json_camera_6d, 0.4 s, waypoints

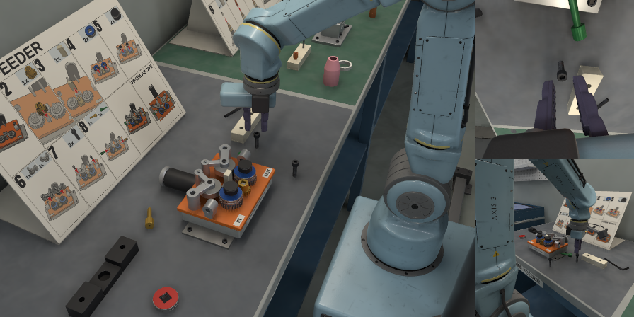R 47 -68 1040, 3 75 66, -100 -3 8, 21. Camera 698, -3 -75 -66
{"arm": {"position": [0.047, -0.068, 1.040], "rotation": [-0.079, 0.657, -0.750, -0.996, -0.031, 0.077], "gripper": 0.021}}

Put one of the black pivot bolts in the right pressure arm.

{"arm": {"position": [0.047, -0.066, 1.042], "rotation": [-0.078, 0.657, -0.750, -0.997, -0.031, 0.077], "gripper": 0.021}}
